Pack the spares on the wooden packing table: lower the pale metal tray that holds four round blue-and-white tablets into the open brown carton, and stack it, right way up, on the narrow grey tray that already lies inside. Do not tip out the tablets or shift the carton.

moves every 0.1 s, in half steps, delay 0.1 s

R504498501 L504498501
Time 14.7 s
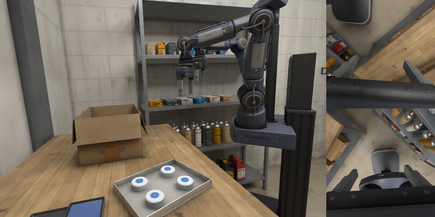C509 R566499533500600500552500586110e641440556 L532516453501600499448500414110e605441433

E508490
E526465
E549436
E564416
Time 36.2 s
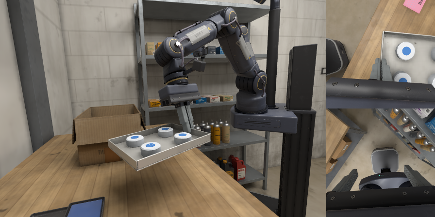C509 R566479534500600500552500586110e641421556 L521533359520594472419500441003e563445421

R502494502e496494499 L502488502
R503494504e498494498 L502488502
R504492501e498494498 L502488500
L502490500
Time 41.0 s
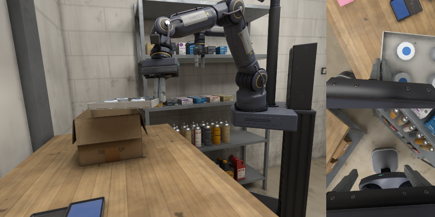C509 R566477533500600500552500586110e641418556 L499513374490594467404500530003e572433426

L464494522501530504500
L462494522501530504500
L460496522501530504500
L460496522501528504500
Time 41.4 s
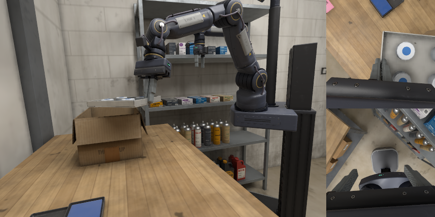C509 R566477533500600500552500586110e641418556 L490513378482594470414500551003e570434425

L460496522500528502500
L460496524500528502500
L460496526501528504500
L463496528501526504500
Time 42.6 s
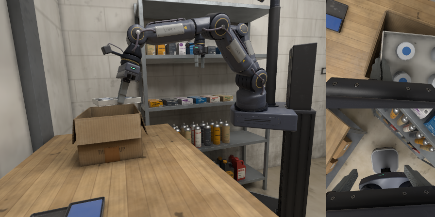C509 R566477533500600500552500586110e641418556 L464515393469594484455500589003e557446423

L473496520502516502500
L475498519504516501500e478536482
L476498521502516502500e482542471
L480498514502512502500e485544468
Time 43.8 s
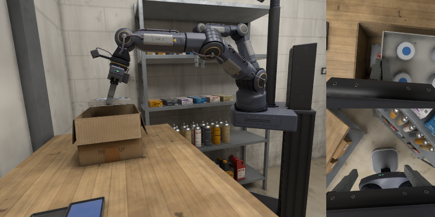C509 R566477533500600500552500586110e641418556 L452515400466594491476501597003e550465415

hold
hold
L505494503
hold
hold
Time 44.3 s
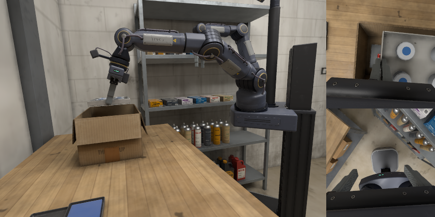C509 R566477533500600500552500586110e641418556 L452516400467594492476500597003e550465415

L502496502
L502498502
L503502504
L504504501
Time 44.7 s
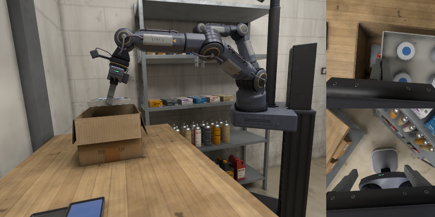C509 R566477533500600500552500586110e641418556 L452516400466594492476500597003e550465415

L504506501504502501500
L504506501
L504506501
L504506501
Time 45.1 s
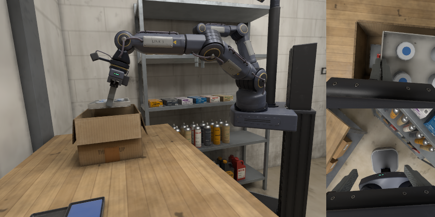C509 R566477533500600500552500586110e641418556 L452518400466594493477499597003e550466414

L504508501
L505508503
L504506501
L504506501
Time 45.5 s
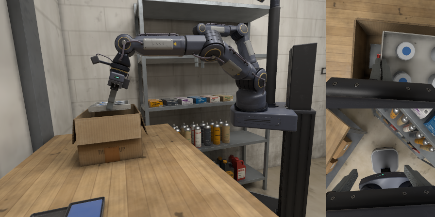C509 R566477533500600500552500586110e641418556 L452521400466594493477499597003e550467414

L504506501
L504506501
L504506499
L504506499
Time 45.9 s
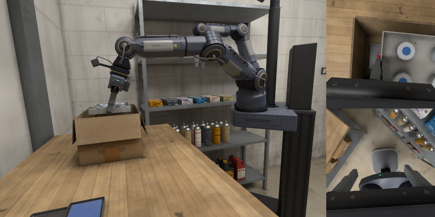C509 R566477533500600500552500586110e641418556 L452523400466594493477499597003e550467413

L504506499
L504506501
L504506501e496510493
L504504499e496510493
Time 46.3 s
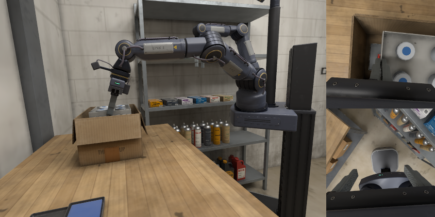C509 R566476533500600500552500586110e641418556 L452526400466594493476499597003e550468412

L504504499e497508495
L504506501e497508496
L505508503e495508497
L504508501e495508497
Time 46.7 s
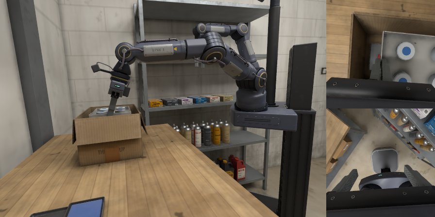C509 R566477533500600500552500586110e641418556 L452528399467594493476499597003e550469411

L502506502e495510497
L502506502
L504506501
L504504499
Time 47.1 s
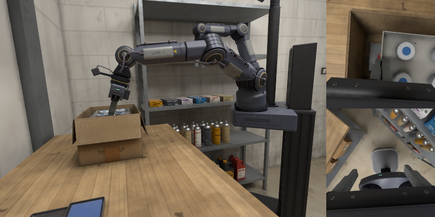C509 R566477533500600500552500586110e641418556 L452531399466594493477499597003e550470411

L504504499
L502506502
L502508502
L502508502
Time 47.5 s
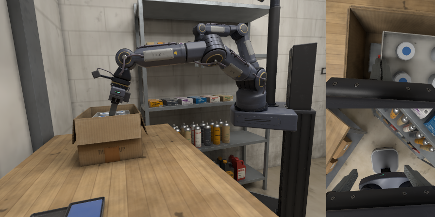C509 R566477533500600500552500586110e641418556 L452533399466594493476499597003e550471410

L504506501
L504506501
L502506502
L502506502
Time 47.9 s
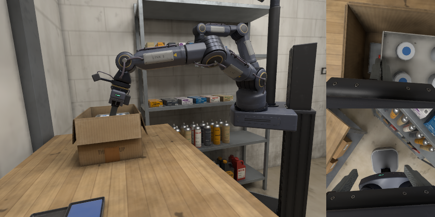C509 R566476533500600500552500586110e641418556 L452536399467594493476499597003e550472410

L502506502
L504506501
L504506501
L504504501
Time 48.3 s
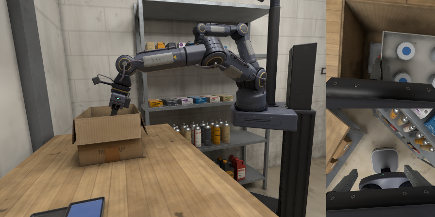C509 R566477533500600500552500586110e641418556 L452538399466594493476499597003e549474410

L504502501
hold
L502496502
L502496502
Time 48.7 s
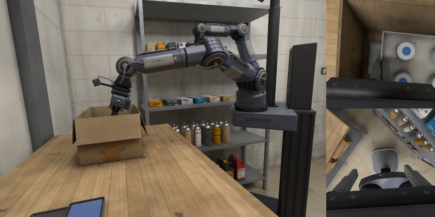C509 R566477533500600500552500586110e641418556 L452540399466594493477499597003e550474410

hold
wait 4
L505494503
hold
hold
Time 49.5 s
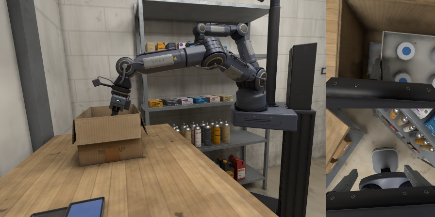C509 R566477533500600500552500586110e641418556 L452540399466594493477499597003e549474410

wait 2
L505496503
L505500503
L504502501
L504504501
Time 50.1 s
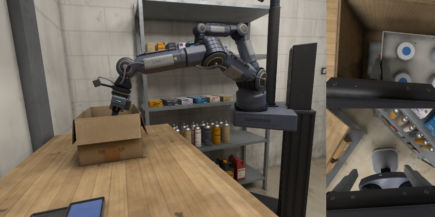C509 R566477533500600500552500586110e641418556 L452540399466594493476499597003e550474409

L502504502
L502506502
L502508502
L504506501
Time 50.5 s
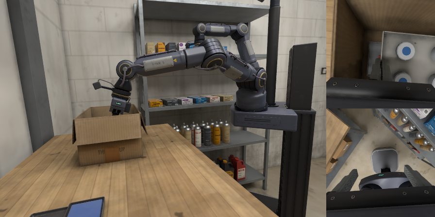C509 R566477533500600500552500586110e641418556 L452543399466594493477499597003e549475409

L504506501
L502506502
L502506502
L502506502
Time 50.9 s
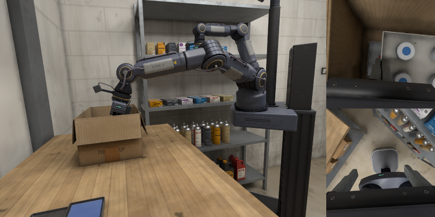C509 R566477533500600500552500586110e641418556 L452545399466594493476499597003e549476409

L504506501
L504506501
L504506501
L502506502
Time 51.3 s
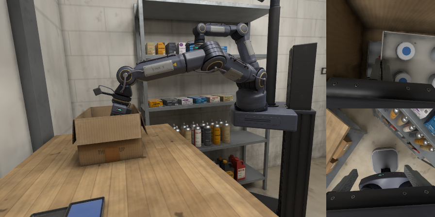C509 R566477533500600500552500586110e641418556 L452548399466594493476499597003e549477409

L502506502
L500504502
L502504502
L502506502
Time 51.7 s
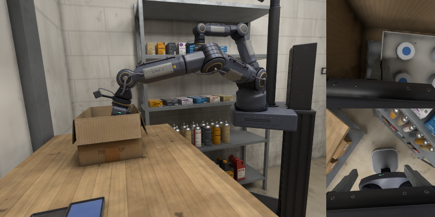C509 R566477533500600500552500586110e641418556 L452550398466594493476499597003e548479409

L502508500
L502506500
L504504501
L504502501
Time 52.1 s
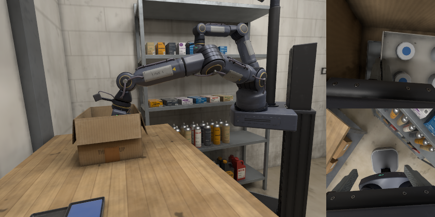C509 R566477533500600500552500586110e641418556 L451553398466594493477499597003e548480409

L504502501
L502502502
L502500502
L502498502
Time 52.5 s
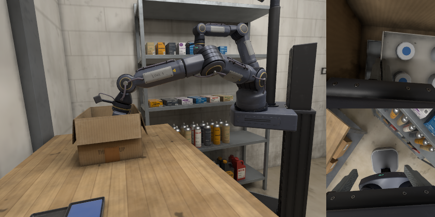C509 R566477533500600500552500586110e641418556 L452554398466594493476499597003e548481409

L504498501
L505500503
L505500503
hold
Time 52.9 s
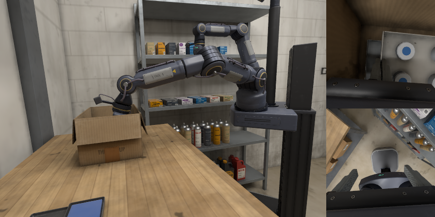C509 R566477533500600500552500586110e641418556 L452555398466594493476499597003e548481409

L504496501
L504498501
hold
L503498504
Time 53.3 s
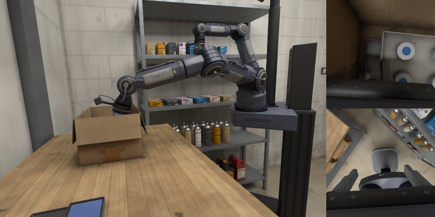C509 R566477533500600500552500586110e641418556 L452556398466594493477499597003e548482409

hold
L502496502
L504496501
L504498501
hold
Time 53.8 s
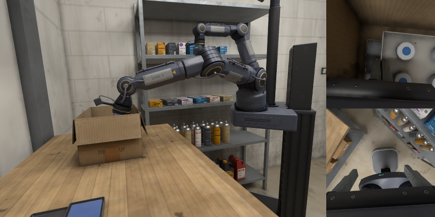C509 R566477533500600500552500586110e641418556 L452556398466594493477499597003e548482409

L502498502
L502498502
hold
L504496501
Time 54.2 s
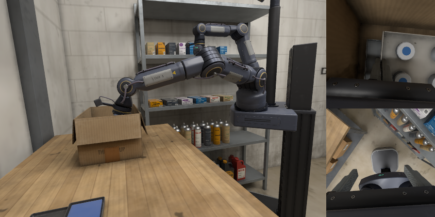C509 R566477533500600500552500586110e641418556 L452557398466594493477499597003e547482409

hold
L504496501
L502498502
hold
L504498501500500500500
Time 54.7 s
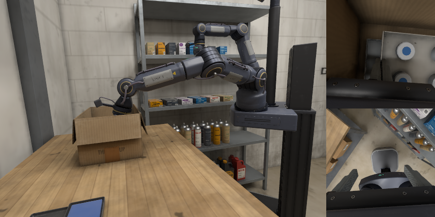C509 R566476533500600500552500586110e641418556 L452558398466594493477499597003e548483409

hold
hold
L502498502
hold
L502500502
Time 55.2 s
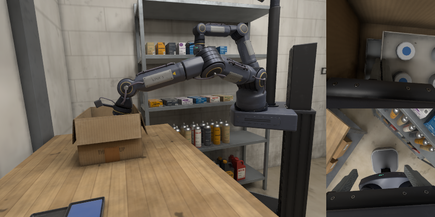C509 R566477533500600500552500586110e641418556 L452558398467594493476499597003e547483409

hold
L504494501502500502500
hold
L502494502
hold
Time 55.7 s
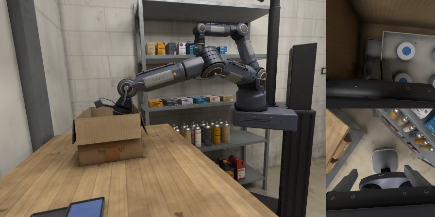C509 R566477533500600500552500586110e641418556 L452558398466594493476499597003e548483409

hold
hold
L502496502500500500500
hold
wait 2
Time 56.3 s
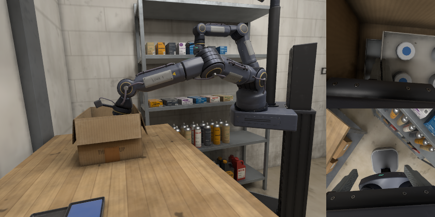C509 R566476533500600500552500586110e641418556 L452558398466594493477499597003e547483409

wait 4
L504494499498498500500
hold
L504496497496500501500
hold
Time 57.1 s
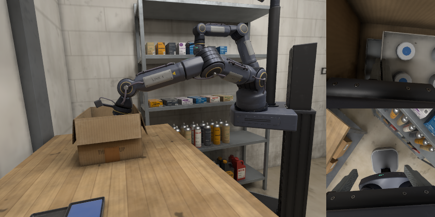C509 R566477533500600500552500586110e641418556 L452558398467594492476500597003e547483409

L504498497496500499500
hold
L504498497
L504496497496500499500
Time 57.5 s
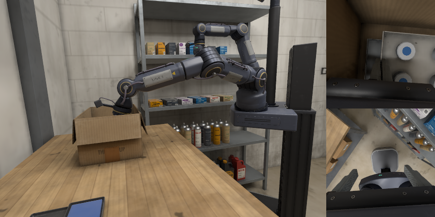C509 R566477533500600500552500586110e641418556 L452558398467594491476501597003e547483409

L504496497
hold
L504498499498500500500
L504498499
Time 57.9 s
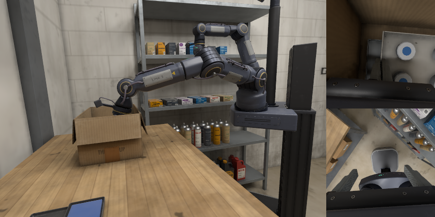C509 R566477533500600500552500586110e641418556 L452558397467594490476502597003e547483409

hold
hold
L502498500496500499516
hold
hold
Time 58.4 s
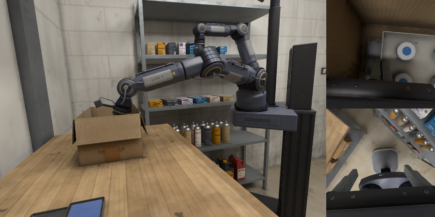C509 R566476533500600500552500586110e641418556 L452558397467594490476502597003e547483409

hold
hold
hold
hold
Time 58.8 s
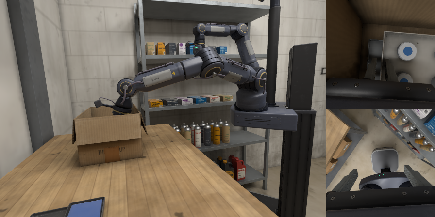C509 R566476533500600500552500586110e641418556 L452558397468594489476503597019e547483410

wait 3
L502496502
L502494502
L504486501
L504478501
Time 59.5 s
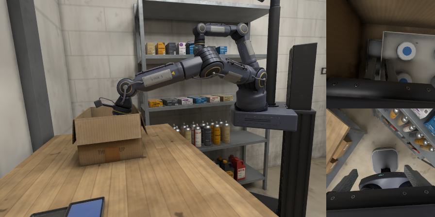C509 R566477533500600500552500586110e641418556 L452558397468594489476503597019e547482410

L503472504
L501470506
L501464504
L501460504
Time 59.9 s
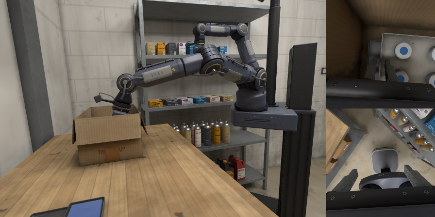C509 R566476533500600500552500586110e641418556 L452553398468594489476504597019e547480410

L503456505
L504452507
L504448507
L504444509
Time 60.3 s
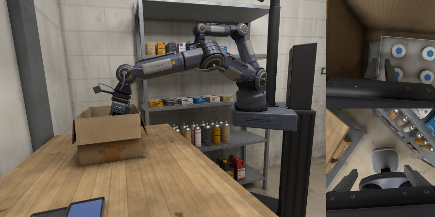C509 R566476533500600500552500586110e641418556 L452545399468594489476503597019e548475411

L504444511500498500500
L505442513500496500500
L505440513500494500500
L507442513500494500500
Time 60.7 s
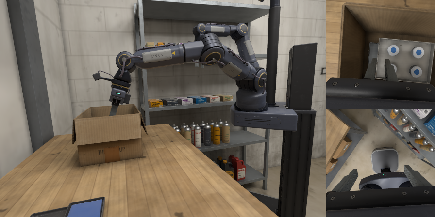C509 R566477533500600500552500586110e641418556 L452533401468594488475503597019e549469413

L507442517502494500500
L509442516502494500500
L512444518500496502500e509478504
L516444519500496502500
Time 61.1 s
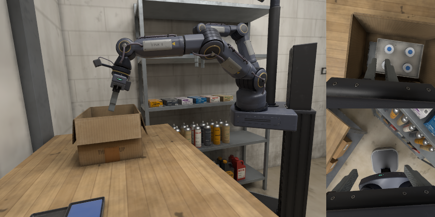C509 R566477533500600500552500586110e641418556 L453521404468594488471503596019e550464416

L520448520500494500500
L521452522
L523458524500496500500
L525462522502496500500
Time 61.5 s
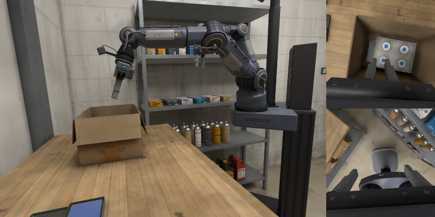C509 R566476533500600500552500586110e641418556 L456511408468594486468503595019e553457417

L527466521502496500500
L525472522500496500500
L524478520500496500500
L522482520
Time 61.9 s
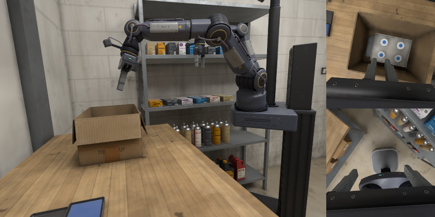C509 R566476533500600500552500586110e641418556 L461504413469594486465502594019e557451417

L520486516500498500500
L516488511
L514492507
L509492504
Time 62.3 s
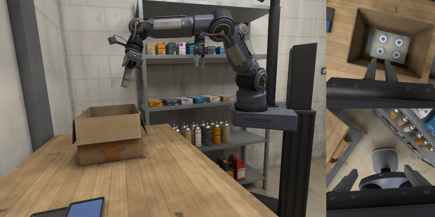C509 R566476533500600500552500586110e641418556 L464501416469594485463502593019e561447418

hold
hold
hold
hold
hold
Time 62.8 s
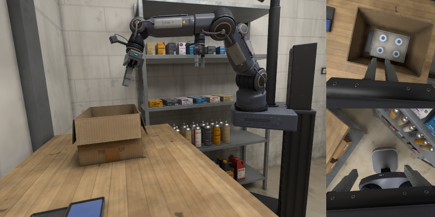C509 R566477533500600500552500586110e641418556 L465500416469594486463502593019e561446418

L504498499
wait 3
L509498502500500500540
L517498503500500500540
L530498506500498500540
L541496510500500500540
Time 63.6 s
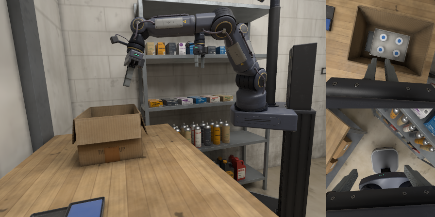C509 R566477533500600500552500586110e641418556 L466501417469594486463502593019e562445417

L549494512500500500540
L556496513500500502540
L558500515502500500540e548468496
L560500514502500500540
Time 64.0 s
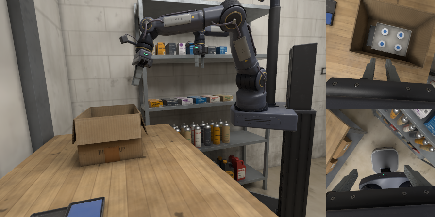C509 R566476533500600500552500586110e641418556 L476500419469594485463502593031e571438417

L554500516500500500540
L546498513500500500540
L532498508500500498536
L523496503
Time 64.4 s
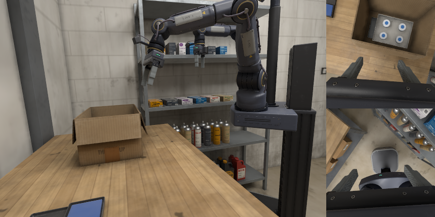C509 R566476534500600500552500586110e641418556 L486501422468594486463502593089e581431419

hold
hold
hold
hold
